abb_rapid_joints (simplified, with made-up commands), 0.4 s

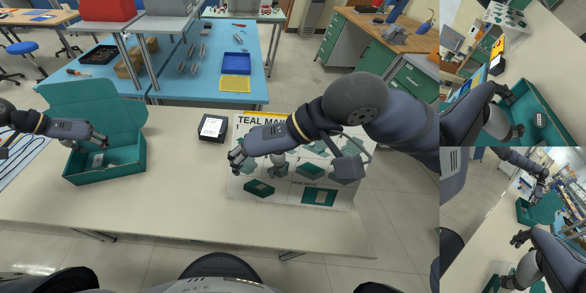R joints 75 48 -57 136 96 -76 5, 331 -68 253, 0 -1 -100, 14 99 -1, 66, tips 15 6 125, 23 87 125, 7 87 125, -10 40 66, -21 39 59. L joints 8 71 4 95 103 -81 -73, 460 445 149, 19 6 -98, -28 96 0, 48, tips 15 -15 124, 24 -79 125, 7 -78 125, -10 -40 66, -22 -39 59. Torso joints 680. Base. Head 2 50. Camera 127 4 586, 64 3 -77, 4 -100 0
T_ROB_R: MoveAbsJ [74.7,47.9,-57.0,136.3,95.7,-75.5,4.8], v10, fine, tool0;
T_ROB_R: g_MoveTo 66.0;
T_ROB_R: Set_thumb [15.1,6.0,124.6];
T_ROB_R: Set_index [23.5,86.9,125.3];
T_ROB_R: Set_middle [6.7,87.1,125.0];
T_ROB_R: Set_ring [-9.6,39.9,65.9];
T_ROB_R: Set_little [-21.0,39.3,59.4];
T_ROB_L: MoveAbsJ [8.4,70.6,4.1,94.9,102.7,-81.4,-72.6], v10, fine, tool0;
T_ROB_L: g_MoveTo 48.4;
T_ROB_L: Set_thumb [15.0,-15.0,124.3];
T_ROB_L: Set_index [23.5,-78.7,125.3];
T_ROB_L: Set_middle [6.6,-78.0,125.2];
T_ROB_L: Set_ring [-10.1,-39.9,65.8];
T_ROB_L: Set_little [-21.6,-38.6,58.9];
Set_torso [679.8];
Set_base [0.0,0.0,0.0];
Set_head [2.4,50.5];

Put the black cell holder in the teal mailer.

T_ROB_R: MoveAbsJ [74.6,48.1,-57.0,136.3,95.8,-75.5,4.6], v150, fine, tool0;
T_ROB_R: Set_thumb [15.1,6.0,124.2];
T_ROB_R: Set_index [23.8,87.4,125.6];
T_ROB_R: Set_middle [6.7,87.2,125.0];
T_ROB_R: Set_ring [-9.7,40.0,65.7];
T_ROB_R: Set_little [-21.6,39.3,59.6];
T_ROB_L: MoveAbsJ [9.0,70.6,3.5,95.0,102.5,-81.4,-72.4], v300, fine, tool0;
T_ROB_L: g_MoveTo 48.9;
T_ROB_L: Set_thumb [14.8,-14.9,124.7];
T_ROB_L: Set_index [23.5,-79.3,125.5];
T_ROB_L: Set_little [-21.3,-38.6,59.0];
Set_base [0.0,0.0,-7.3];
